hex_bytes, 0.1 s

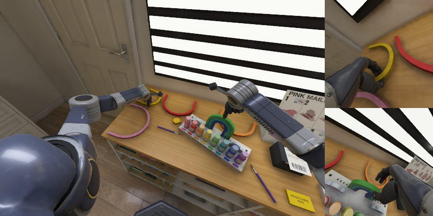R 319 460 406, 0 100 1, 68 0 73, 32, tips 15 23 124, 24 70 125, 6 70 125, -10 40 66, -22 39 59. L -98 639 655, 0 100 0, 0 0 -100, 15, tips 15 -32 124, 24 -62 125, 6 -62 125, -10 -43 56, -22 -42 51. Base. Camera 653, 0 72 70, 100 0 0

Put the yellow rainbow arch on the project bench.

800800800800800800ABA800800800800800800800800800800800800800800800800800800800800800BF87FF8297FF7FF7E37FF8007D97FF80180F8367FC81A833800800800
